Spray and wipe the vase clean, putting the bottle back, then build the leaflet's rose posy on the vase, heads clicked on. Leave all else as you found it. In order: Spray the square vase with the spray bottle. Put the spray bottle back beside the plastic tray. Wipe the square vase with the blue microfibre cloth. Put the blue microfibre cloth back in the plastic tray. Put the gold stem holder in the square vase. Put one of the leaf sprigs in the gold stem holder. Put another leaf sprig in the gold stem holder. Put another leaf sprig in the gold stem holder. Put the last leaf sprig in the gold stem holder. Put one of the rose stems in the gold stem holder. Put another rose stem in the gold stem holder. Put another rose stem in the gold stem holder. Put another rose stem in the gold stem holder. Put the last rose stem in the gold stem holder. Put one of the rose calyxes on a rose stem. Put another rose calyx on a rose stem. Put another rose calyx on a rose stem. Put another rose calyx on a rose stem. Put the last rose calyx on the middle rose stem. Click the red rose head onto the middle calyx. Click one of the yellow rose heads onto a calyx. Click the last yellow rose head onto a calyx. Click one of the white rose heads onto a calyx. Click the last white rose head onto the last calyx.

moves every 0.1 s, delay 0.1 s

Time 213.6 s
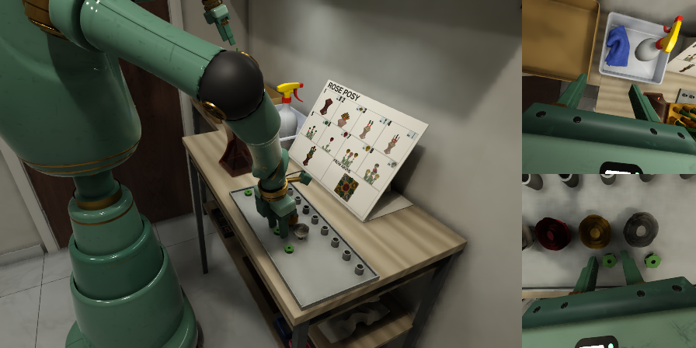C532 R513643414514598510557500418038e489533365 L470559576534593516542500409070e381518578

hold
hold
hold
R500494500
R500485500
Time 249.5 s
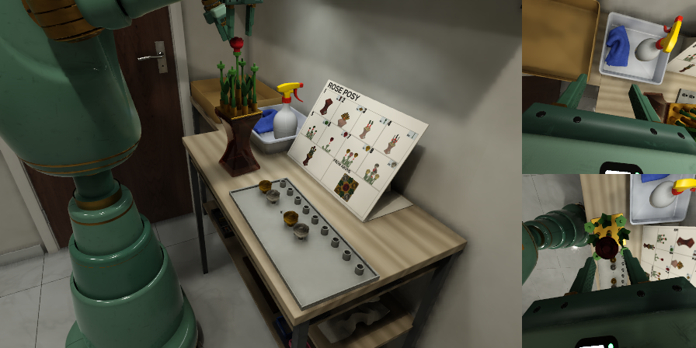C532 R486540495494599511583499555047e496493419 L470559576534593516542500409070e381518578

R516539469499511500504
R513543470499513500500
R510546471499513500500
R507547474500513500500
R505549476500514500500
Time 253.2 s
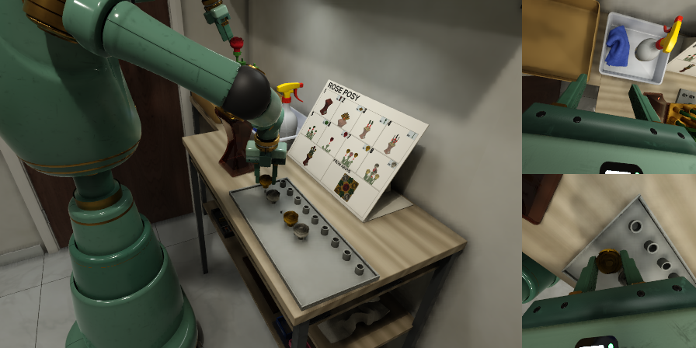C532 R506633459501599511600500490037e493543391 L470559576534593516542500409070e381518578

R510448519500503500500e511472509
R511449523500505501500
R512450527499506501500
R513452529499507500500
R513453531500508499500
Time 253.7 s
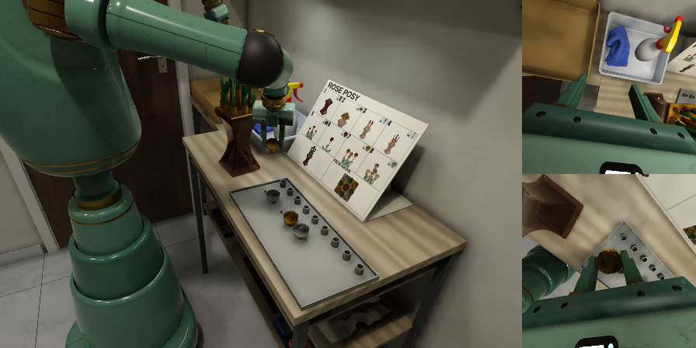C532 R510606469501599511599500484037e498530395 L470559576534593516542500409070e381518578

R513454532500508499500
R512454533500508500500
R510455534500509500500
R506456537500509499500
R501458538500508499500
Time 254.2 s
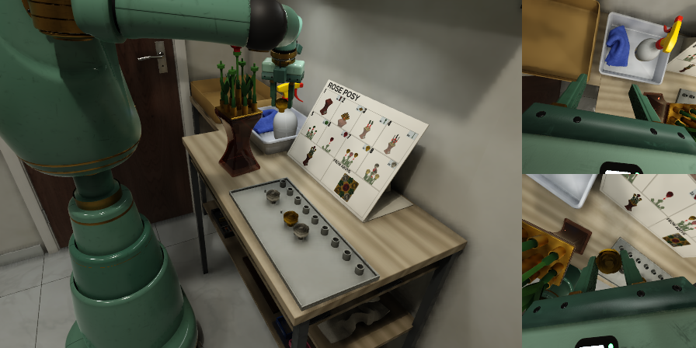C532 R517582486503599510595500469037e499518411 L470559576534593516542500409070e381518578

R489461537500508499500
R478464534500509499500
R468466528500508499500
R461467522500508499500
R457467517500507500500
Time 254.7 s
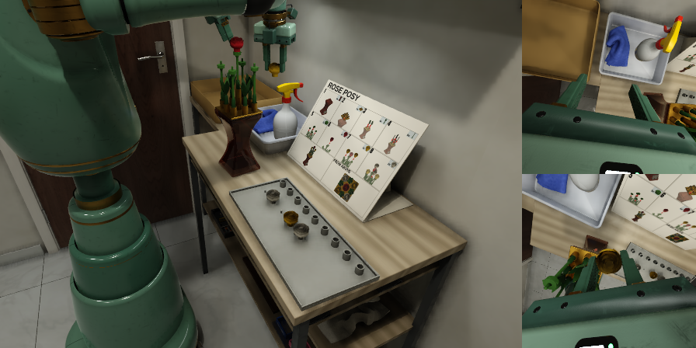C532 R509562505506599509589499455037e495506428 L470559576534593516542500409070e381518578

R457467514500507500500
R461470511500506500500
R468476508500504500500
R480489505500502501500
R491502502
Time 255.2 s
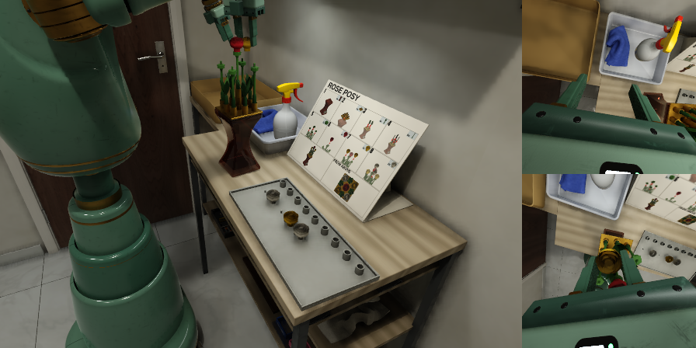C532 R488546512508599508583498445037e489492435 L470559576534593516542500409070e381518578

R498505500
hold
hold
hold
R500507498
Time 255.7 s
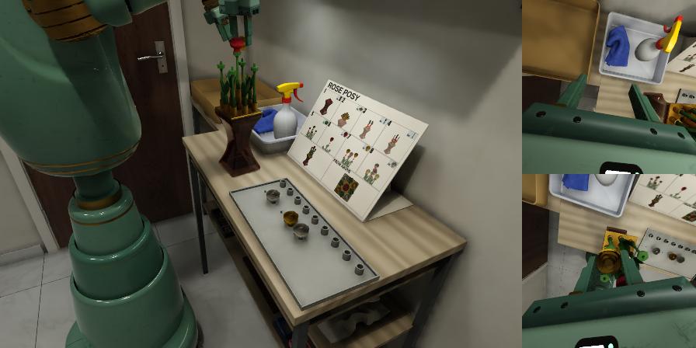C532 R486547513507599508583499444037e489492436 L470559576534593516542500409070e381518578

R500513497
R500514497
R500511498
R499509499
R499508500
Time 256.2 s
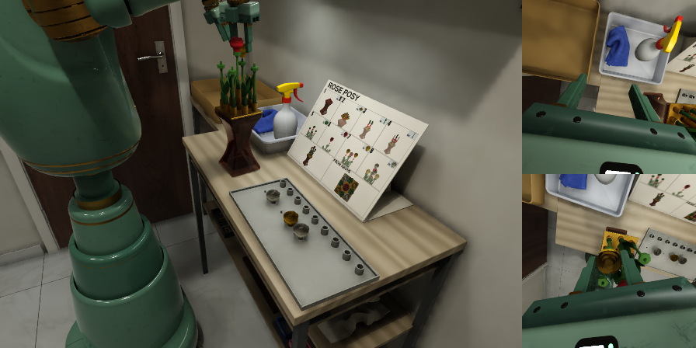C532 R486552512507599508583499444037e490495435 L470559576534593516542500409070e381518578

R500505500
hold
hold
R500505499
R500508499
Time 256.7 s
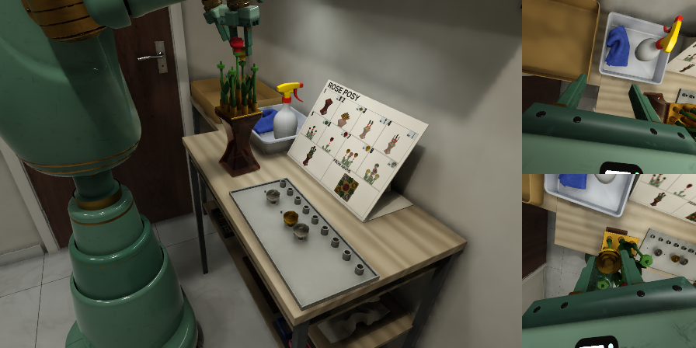C532 R486554512507599508583499444037e490496435 L470559576534593516542500409070e381518578

R499510499
R500509500
R500508500
hold
hold
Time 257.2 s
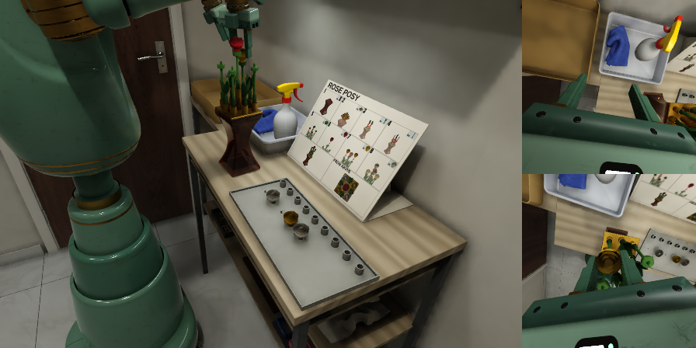C532 R486555512507599509583499444037e490497435 L470559576534593516542500409070e381518578

hold
R500502499
R500497499
R501496500
hold
R499498499
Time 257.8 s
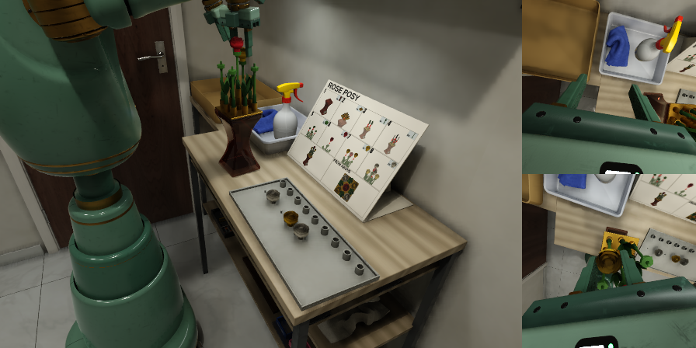C532 R486554512507599508583499444037e490497435 L470559576534593516542500409070e381518578

hold
hold
R500502500
R500504500
hold
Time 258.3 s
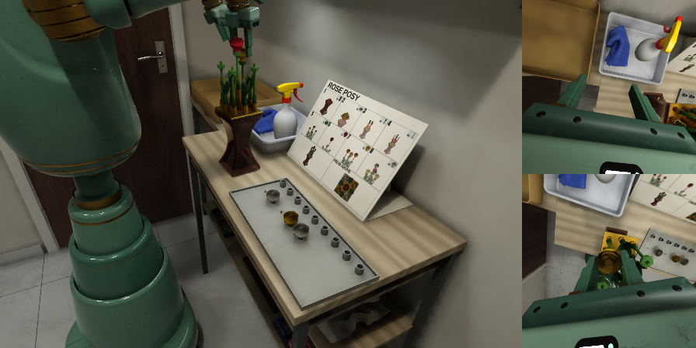C532 R486555512507599508583499444037e490497435 L470559576534593516542500409070e381518578

R499501499500500500514
R499501499500500500510
hold
hold
hold
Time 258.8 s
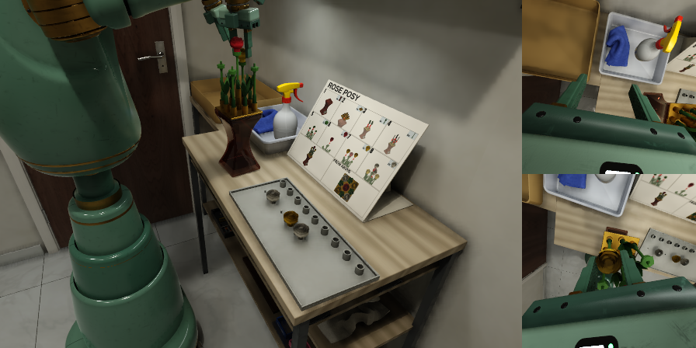C532 R486555512507599508583499444038e490497435 L470559576534593516542500409070e381518578

R500500500
R500497500
R499485499
R498474497
R500474497
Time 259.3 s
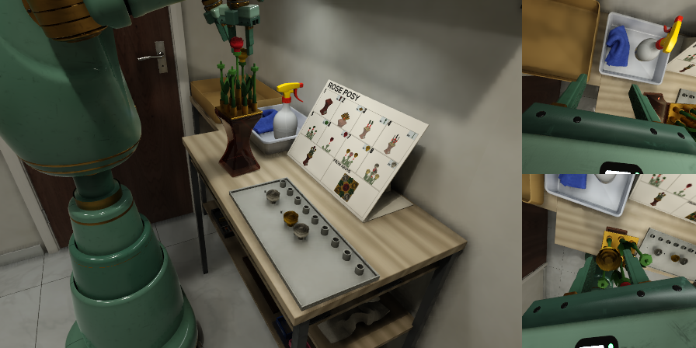C532 R486551512507599508583499444047e490496435 L470559576534593516542500409070e381518578

R505482496
R519491492
R533498487
R538506477500498500500
R538512468500497500500
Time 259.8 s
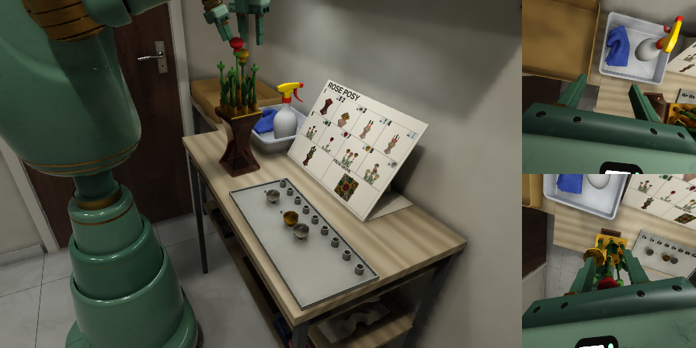C532 R496545507507599508583499444047e491493431 L470559576534593516542500409070e381518578

R531518462500497500500
R524522458500497500504
R516525456500496500500
R512527455500496500500
R509528455499496500500
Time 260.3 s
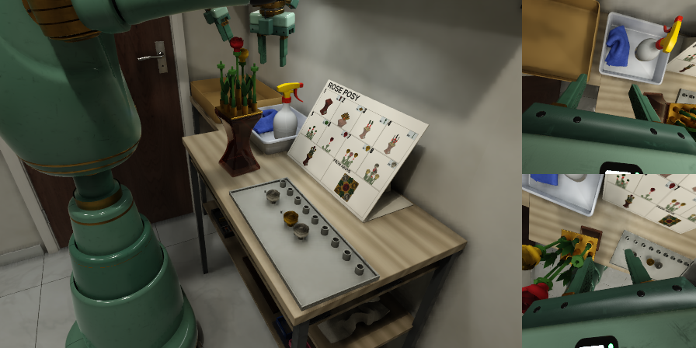C532 R509557486506599509587499450051e499501411 L470559576534593516542500409070e381518578

R506529455499496501500
R504530455500496501500
R504530455500496500500
R503531456500496500500
R503533457500496501500e492514463
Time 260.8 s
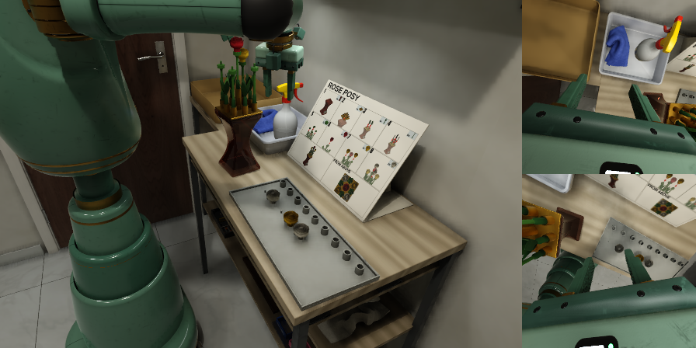C532 R513572463506599510590499457051e499511388 L470559576534593516542500409070e381518578

R503534458499496501500
R503535459499496500500
R503537461500496500500
R503538462500496500500
R505539465500496500500
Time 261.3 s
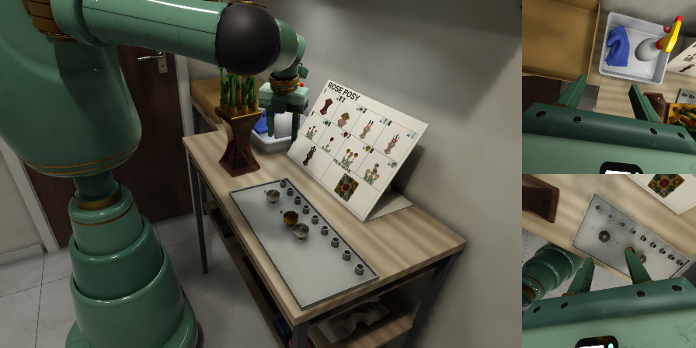C532 R515592441504599510593500464051e494519370 L470559576534593516542500409070e381518578

R506541467500496500500
R507544470500497500500
R508545472500497500500
R508545476500497500500
R508543481500497500500
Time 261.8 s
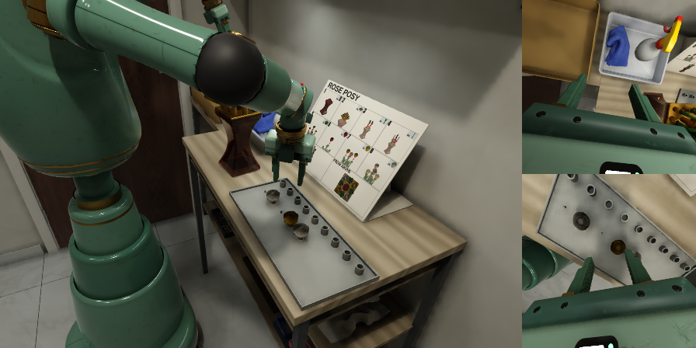C532 R519615425503599510596500470051e489527362 L470559576534593516542500409070e381518578

R506536488
R503526496
R501514500
hold
R500500500
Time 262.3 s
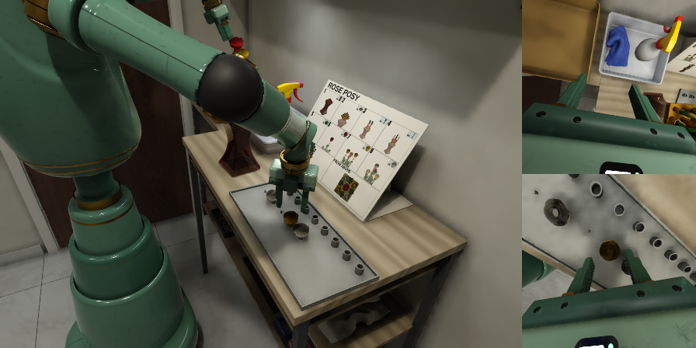C532 R521629421503600510596500473051e488534364 L470559576534593516542500409070e381518578

hold
R500502500
R500511500
R500522501e502509511
R501524501
R501519502
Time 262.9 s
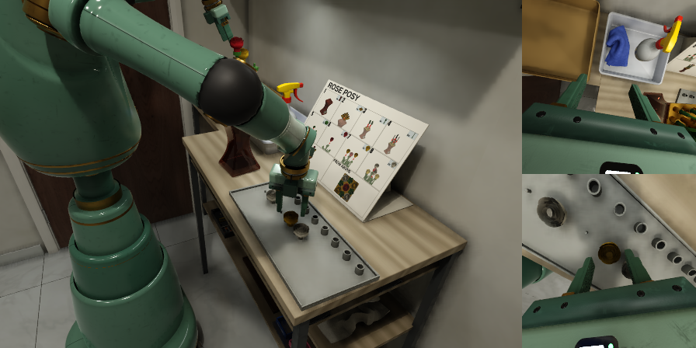C532 R521634421502600510596500472051e489536367 L470559576534593516542500409070e381518578

R500510501
hold
hold
R500499500500500500460
R500500500500500500460
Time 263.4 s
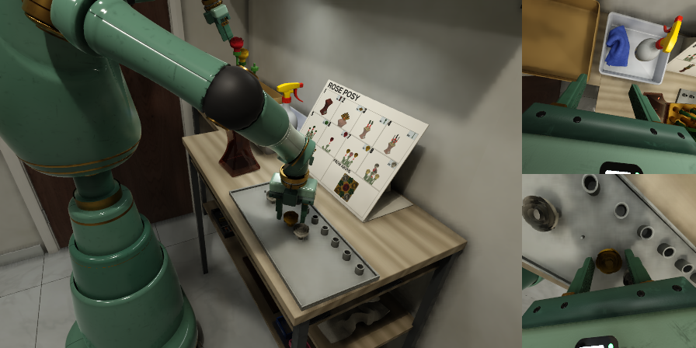C532 R522639422503599510596500472051e489539369 L470559576534593516542500409070e381518578

R500500500500500500462
hold
R499498500
R499490500
R499482501
R495477507
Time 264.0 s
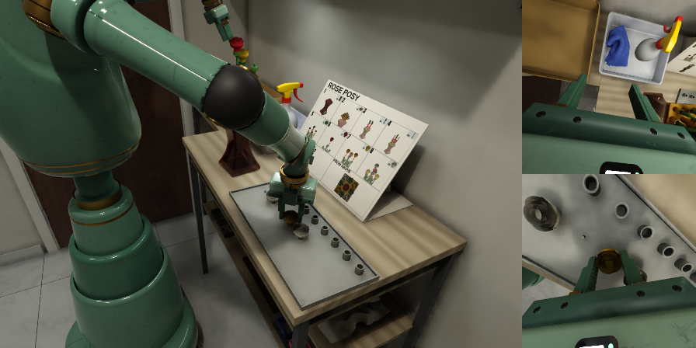C532 R522638422503600510596500472037e489538369 L470559576534593516542500409070e381518578

R490475513
R486468521
R483461526500499500500
R481458528
R481458529
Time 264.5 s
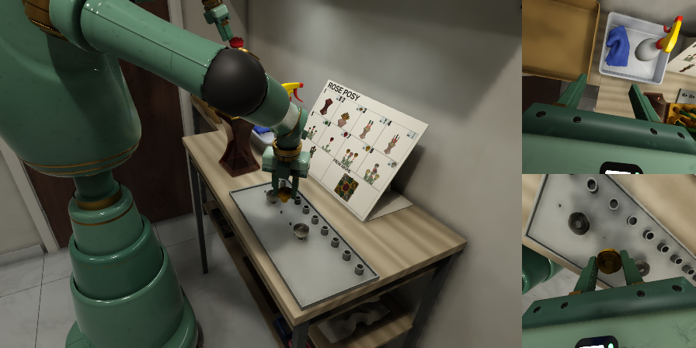C532 R516622430503599510596500473037e490532366 L470559576534593516542500409070e381518578

R481457530
R481457530e509483512
R482457529500499500500e510481515
R484456529
R484456530
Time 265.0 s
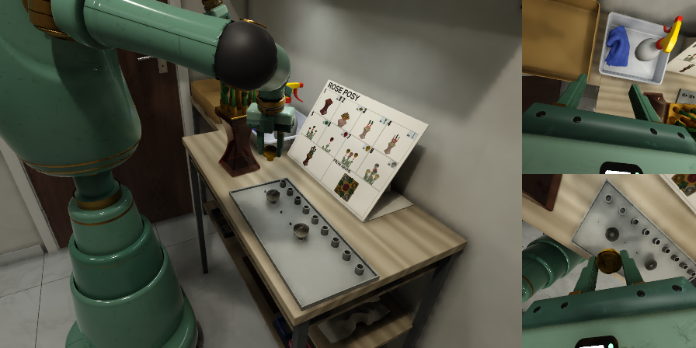C532 R507600445504599510596499473037e494523371 L470559576534593516542500409070e381518578

R484455530
R485456529500499500500
R485456530
R484457530500499500500
R483457531
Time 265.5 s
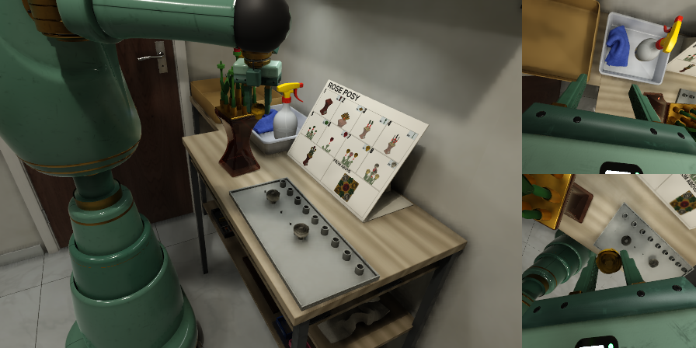C532 R498576460504599510597499474037e499513383 L470559576534593516542500409070e381518578

R481459531
R480460532500499500500
R479462533
R478463532
R479469529
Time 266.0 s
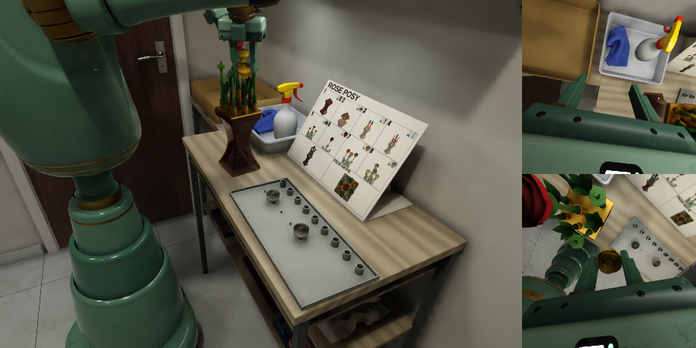C532 R488555477504599510597499476037e499498400 L470559576534593516542500409070e381518578

R483476524
R489491514
R495502505
R499505500
hold
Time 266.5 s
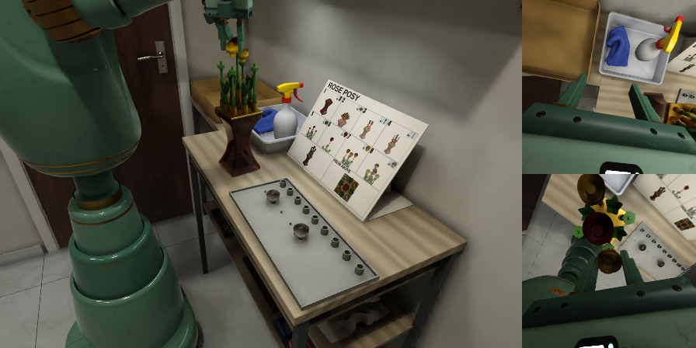C532 R481546487504599510597499476037e497491411 L470559576534593516542500409070e381518578

hold
R499500500
hold
hold
R499507500
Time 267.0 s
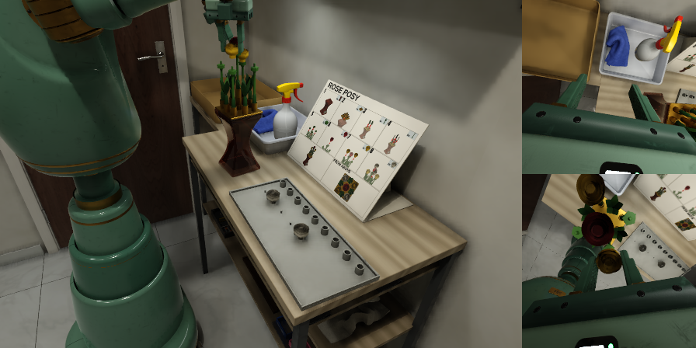C532 R481547487504599510597499476037e497492411 L470559576534593516542500409070e381518578

R498513500
R498514500
R499510500
R499509500
R499508500
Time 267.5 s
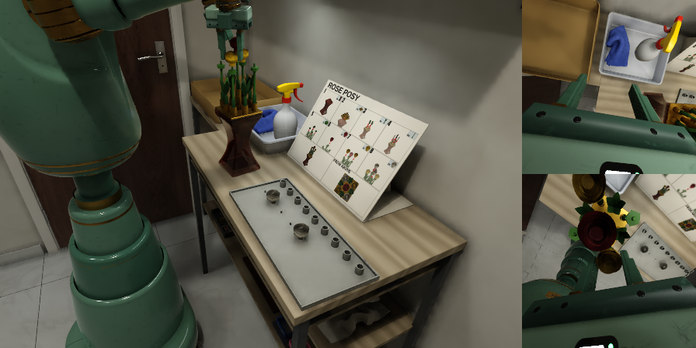C532 R480552488504599510597499476037e498495412 L470559576534593516542500409070e381518578

R500505499
hold
hold
hold
R501504500
R502507499
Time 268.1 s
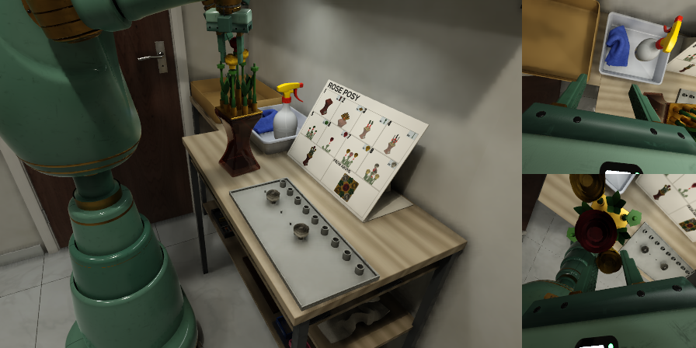C532 R480554488504599510597499476037e498496412 L470559576534593516542500409070e381518578

R502510499
R501510499
R500509499
hold
hold
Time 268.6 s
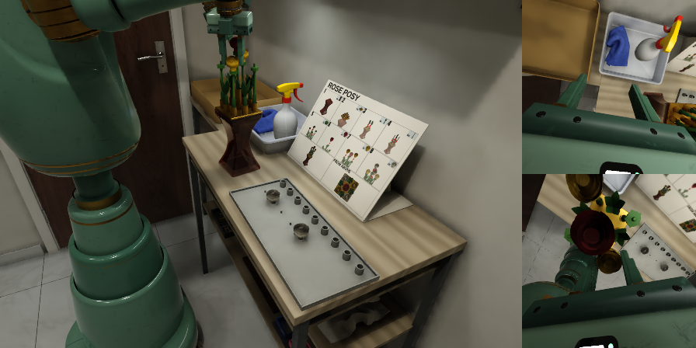C532 R481555487504599511597499476037e498497412 L470559576534593516542500409070e381518578

hold
R501502499
R500497499
R500496500
hold
hold
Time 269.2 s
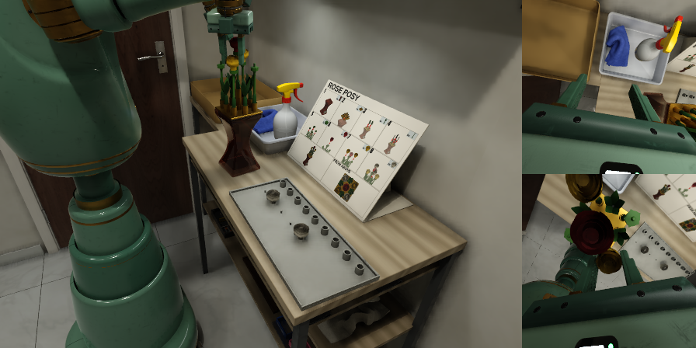C532 R481555487503599510597499476037e498496412 L470559576534593516542500409070e381518578

hold
hold
R500502500
R500504500
hold
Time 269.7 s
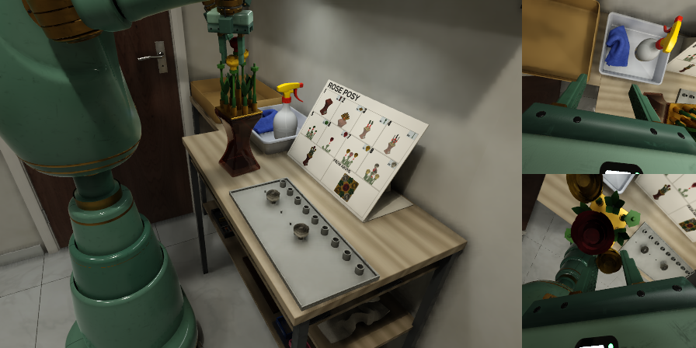C532 R481555487504599510597499476037e498496412 L470559576534593516542500409070e381518578

R500501499500500500515
R500501499500500500510
hold
hold
R499497499
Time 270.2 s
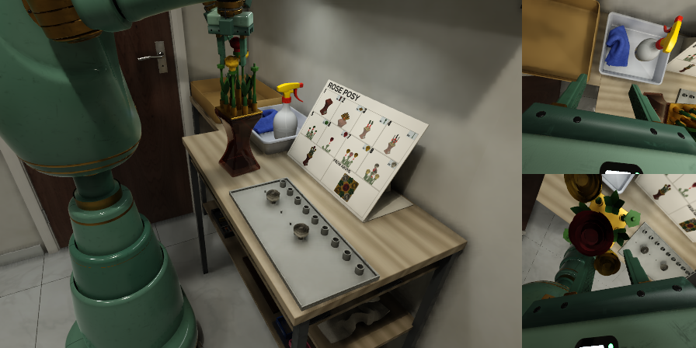C532 R481555487504599510597499476047e498497412 L470559576534593516542500409070e381518578

R499485498
R499474497
R499476495
R500488491500499500500
R503503479500497500500
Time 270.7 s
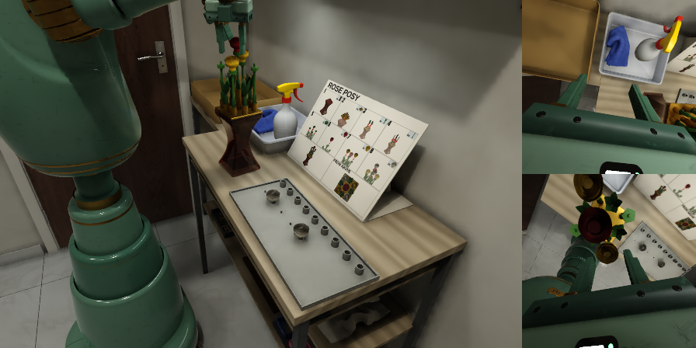C532 R481547486504599511597499476047e497492410 L470559576534593516542500409070e381518578

R506516467499495500500
R509529463499493500500
R511538466500492500504
R513545471500491501500
R516548476500491501500
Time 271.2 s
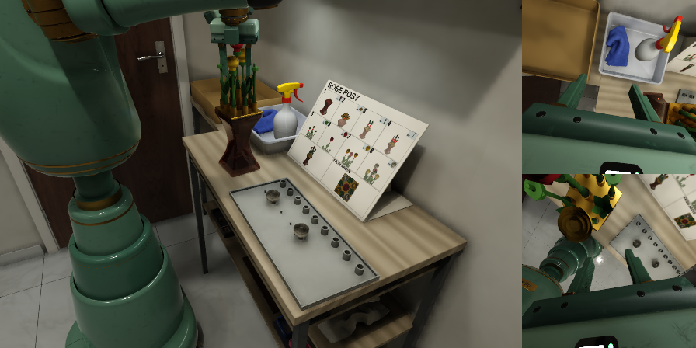C532 R485560470503599511599499487051e499500395 L470559576534593516542500409070e381518578

R519547479500491500500
R521546478500490500500
R522546477500490500500
R522545477500490500500
R523545477500491500500
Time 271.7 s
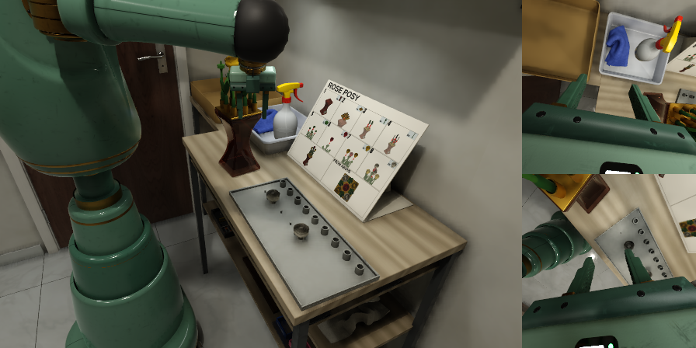C532 R496585458499599511600500505051e498518382 L470559576534593516542500409070e381518578

R523545478500491500500
R522547478500491500500
R519548481500492500500
R517550484501494500500
R513550489501495499500
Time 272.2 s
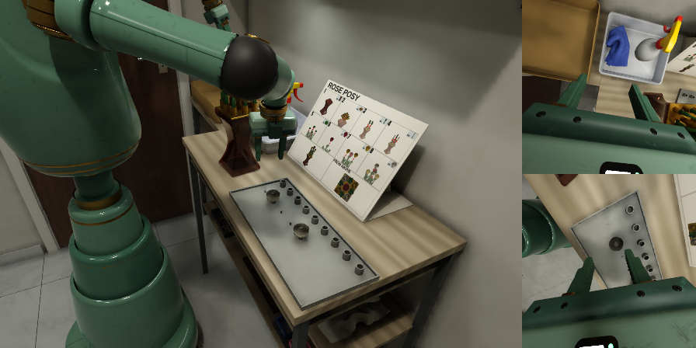C532 R508611447497599510598501521051e494530375 L470559576534593516542500409070e381518578

R508546494
R503537500
R501521502
R500507502
hold
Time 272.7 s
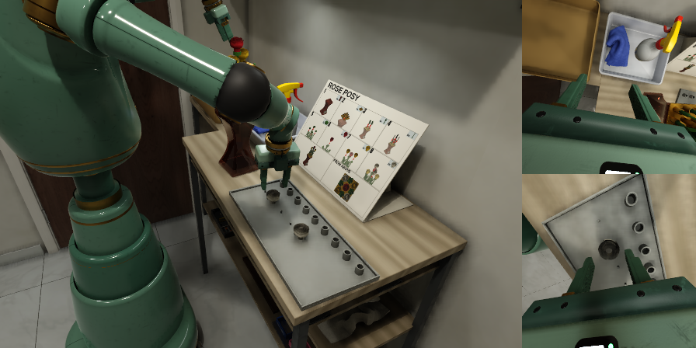C532 R511629445497599510597500525051e492540379 L470559576534593516542500409070e381518578

R499499501500500500500
hold
R500501501
R500511503
R499521504
R499524504
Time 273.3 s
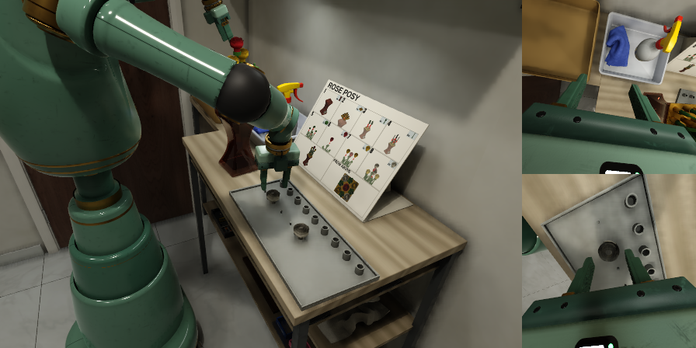C532 R511633446497599510597500525051e491543382 L470559576534593516542500409070e381518578

R499519503
R499510501
hold
R500500499
R500500500500500500460
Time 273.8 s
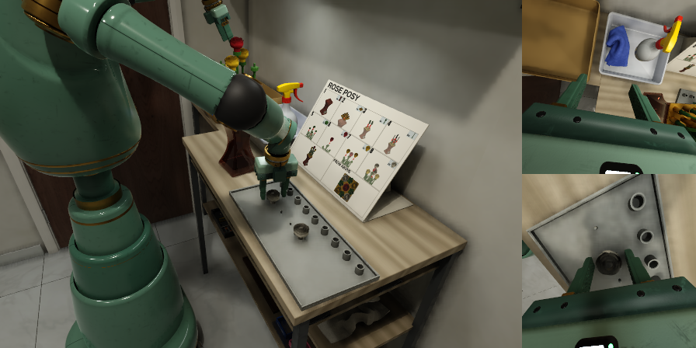C532 R511639447497599510597500525051e490546384 L470559576534593516542500409070e381518578

R500500500500500500460
R500499500500500500460
R500499499500500500490
R500497500500500500490
R500484501500499500490
R501468502500498499500
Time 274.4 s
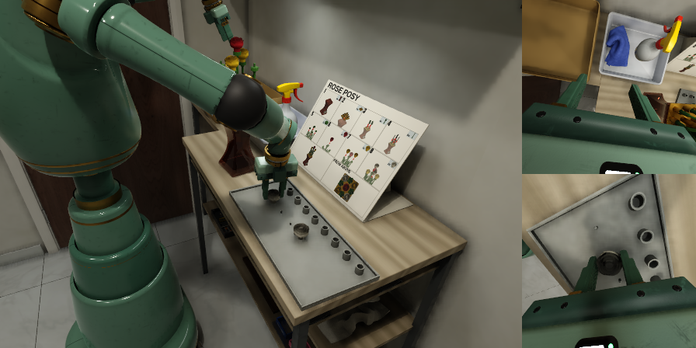C532 R511639447497599510597501525037e490546384 L470559576534593516542500409070e381518578

R501456507500495500500
R501451513500492501500
R502448519500490500500
R503448521500489500500e510475508
R503449523500488501500e510475513
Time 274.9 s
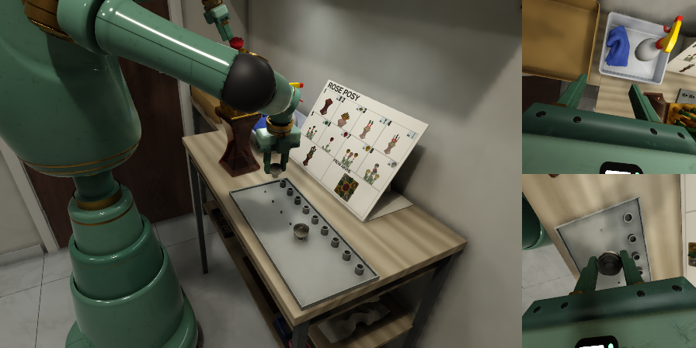C532 R512617452497599510594499535037e494536382 L470559576534593516542500409070e381518578

R502449524500488501500
R500449526500488500500
R498450526500488500500
R494452527500487500500
R491452529500487500500
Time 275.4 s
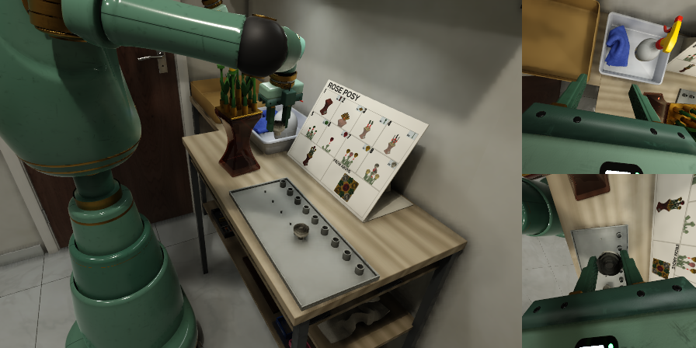C532 R512590465495599509584499554037e499524390 L470559576534593516542500409070e381518578

R488454530500488500500
R486456530500488500500
R485457531501488500500
R483457531501489500500
R482458531500490500500
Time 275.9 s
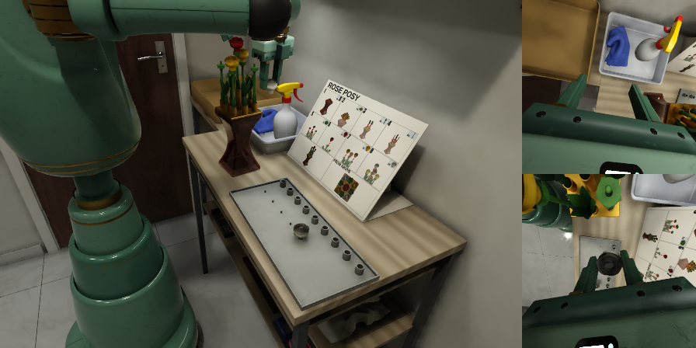C532 R506566481493599508569499572037e500512404 L470559576534593516542500409070e381518578

R482458531500490500500
R483464528501492500500
R486471524501494500500
R492487514500496500500
R496501506
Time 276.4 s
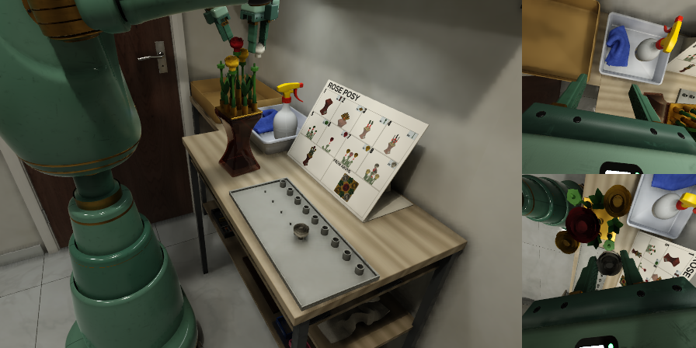C532 R496545497492599507556498582037e496500421 L470559576534593516542500409070e381518578

hold
hold
hold
hold
R498507500
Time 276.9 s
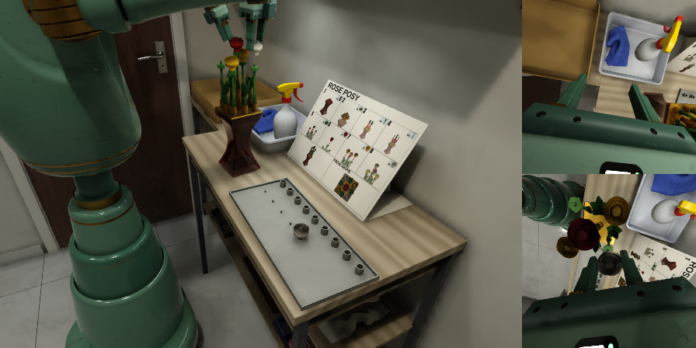C532 R496547497492599507556499583037e496501421 L470559576534593516542500409070e381518578

R497514500
R497515499
R498512499
R499509499
R500508499
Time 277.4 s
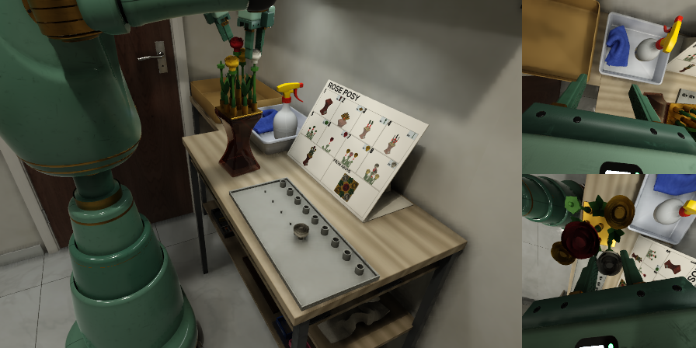C532 R495553497492599507556499583037e497504421 L470559576534593516542500409070e381518578

R500505500
R500503500
hold
hold
R499505499
R500508499
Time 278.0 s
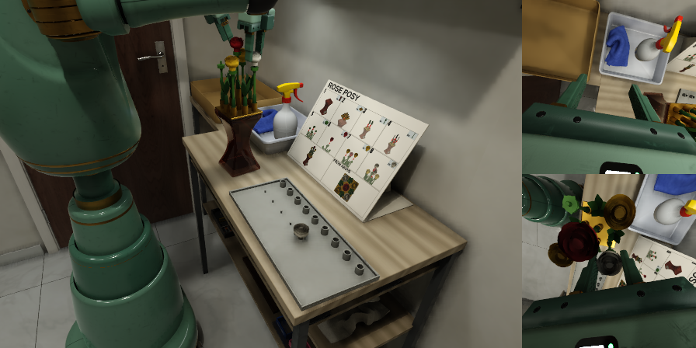C532 R495554498492599507556498583037e497505421 L470559576534593516542500409070e381518578

R500510499
R500510499
hold
hold
R501509500
